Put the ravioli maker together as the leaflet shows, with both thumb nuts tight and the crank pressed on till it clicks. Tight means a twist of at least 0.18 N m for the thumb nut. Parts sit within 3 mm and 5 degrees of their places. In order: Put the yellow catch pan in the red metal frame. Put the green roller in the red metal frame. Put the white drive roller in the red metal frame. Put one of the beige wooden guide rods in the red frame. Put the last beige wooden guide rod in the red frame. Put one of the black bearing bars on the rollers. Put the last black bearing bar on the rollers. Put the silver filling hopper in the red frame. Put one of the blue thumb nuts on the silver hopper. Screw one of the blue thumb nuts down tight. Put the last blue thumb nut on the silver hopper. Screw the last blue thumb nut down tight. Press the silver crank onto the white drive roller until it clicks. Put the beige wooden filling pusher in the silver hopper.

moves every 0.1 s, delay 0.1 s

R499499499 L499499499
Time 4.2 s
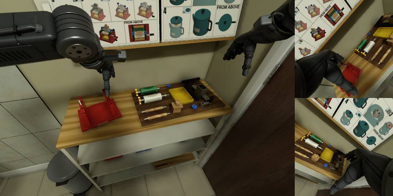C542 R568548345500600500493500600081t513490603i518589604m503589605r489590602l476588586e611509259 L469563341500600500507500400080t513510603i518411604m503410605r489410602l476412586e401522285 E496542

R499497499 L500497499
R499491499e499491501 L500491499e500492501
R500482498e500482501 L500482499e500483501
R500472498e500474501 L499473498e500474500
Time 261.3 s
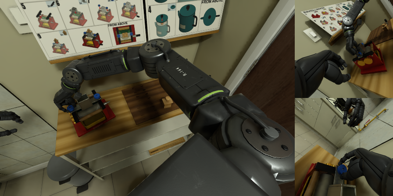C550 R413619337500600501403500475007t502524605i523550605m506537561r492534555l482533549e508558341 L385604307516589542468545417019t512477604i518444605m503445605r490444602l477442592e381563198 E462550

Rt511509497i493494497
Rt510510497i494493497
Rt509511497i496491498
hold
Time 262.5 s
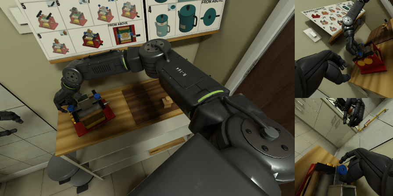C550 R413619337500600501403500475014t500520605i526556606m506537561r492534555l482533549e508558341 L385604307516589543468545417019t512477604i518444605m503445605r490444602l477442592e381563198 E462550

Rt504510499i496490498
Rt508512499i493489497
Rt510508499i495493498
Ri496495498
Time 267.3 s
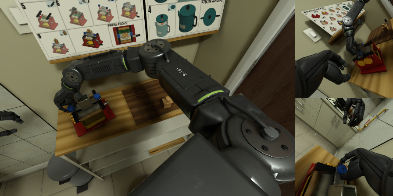C550 R413619337500600501403500475007t502523605i523549605m506537561r492534555l482533549e508558341 L385604307516589542468545417019t512477604i518444605m503445605r490444602l477442592e381563198 E462550

hold
Ri497495498
Rt500501499i501504500
Rt497498499i502506500
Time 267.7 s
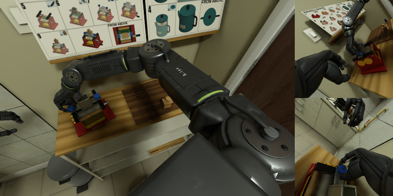C550 R413619337500600501403500475009t503523605i522550605m506537561r492534555l482533549e508558340 L385604307516589542468545417019t512477604i518444605m503445605r490444602l477442592e381563198 E462550

Ri503506500
Rt497500500i503503500
Rt497502500i504499500
Rt496504500i504497500
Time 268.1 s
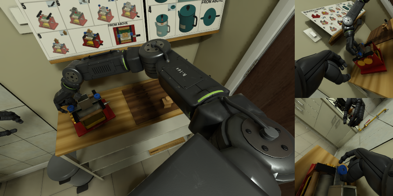C550 R413619337500600501403500475014t500520604i525556605m506537561r492534555l482533549e508558341 L385604307516589543468546417019t512477604i518444605m503445605r490444602l477442592e381563198 E462550

Ri503497500
Rt500506500i499495500
Rt505508500i495492499
Rt509511499i493489497
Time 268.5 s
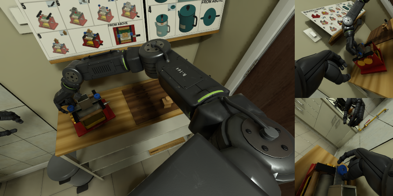C550 R413619337500600501403500475006t497524604i527550605m506537561r492534555l482533549e508558341 L385604307516589543468545417019t512477604i518444605m503445605r490444602l477442592e381563198 E462550

Rt511508500i495492498
Ri496494498
hold
hold
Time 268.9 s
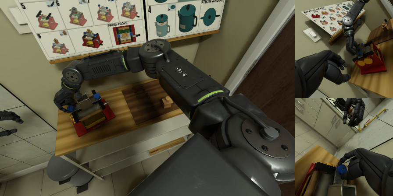C550 R413619337500600501403500475006t500524605i524549605m506537561r492534555l482533549e508558340 L385604307516589542468545417019t512477604i518444605m503445605r490444602l477442592e381563198 E462550

Ri497494498
hold
hold
hold
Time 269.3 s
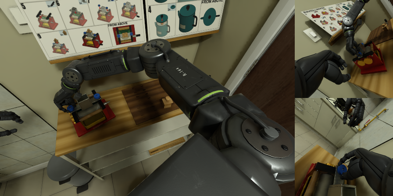C550 R413619337500600501403500475007t501524605i524549605m506537561r492534555l482533549e508558340 L385604307516589542468545417019t512477604i518444605m503445605r490444602l477442592e381563198 E462550

hold
Rt506511498
Rt503506499i499498499
Rt498501500i502503500
Rt497498500i504505500
Rt501497500i501506500
Rt507495499i495507500
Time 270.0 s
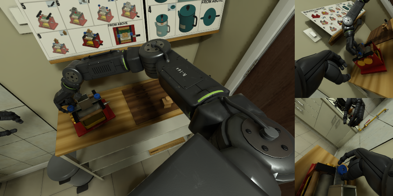C550 R413619337500600501403500475010t498522605i527553605m506537561r492534555l482533549e508558341 L385604307516589543468545417019t512477604i518444605m503445605r490444602l477442592e381563198 E462550

Rt512495500i489507500
Rt513496500i488505500
Rt499501500i501500500
Rt502500500i497501500m500499501
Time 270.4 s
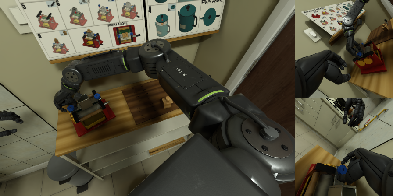C550 R413619337500600501403500475019t510517605i516560606m506537561r492534555l482533549e508558341 L385604307516589543468545417019t512477604i518444605m503445605r490444602l477442592e381563198 E462550

Rt503500500i497501500m499499501r500500501l501500501
Rt505505500i494501500
R501499502500500501500t503507500i498496500
R501498504i499495500
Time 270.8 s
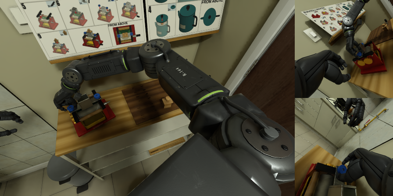C550 R413619337500600501403500475015t512520605i513560606m505536562r492534555l483533550e508558341 L385604307516589543468545417019t512477604i518444605m503445605r490444602l477442592e381563198 E462550

R501498504t501500500i500494500
hold
Rt500514496i502486496m500500499r500500499l500500499
Rt502530488i504473488m500500498r500500497l500500498
